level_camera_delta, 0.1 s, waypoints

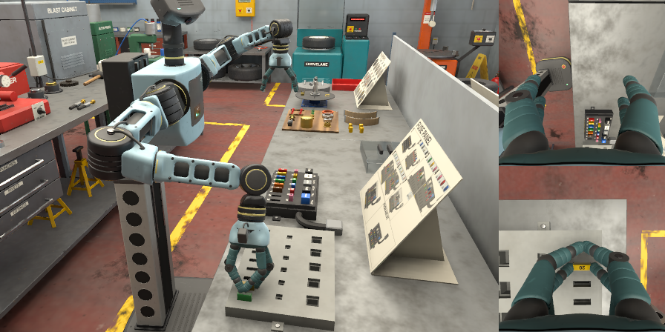R -12 562 662, -9 90 -42, -98 -1 19, 0, tips 19 -3 130, 19 6 132, -19 19 131, -19 -19 130. L 116 344 1552, 0 100 0, 98 0 -19, 112, tips 19 66 131, 19 -66 131, -19 -66 131, -19 66 131. Base. Camera 1473, 0 40 92, 100 1 0

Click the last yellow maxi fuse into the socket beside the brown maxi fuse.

R500484500t500526481i500458465m500459473r500539475 L500500501500501500500 B500500500
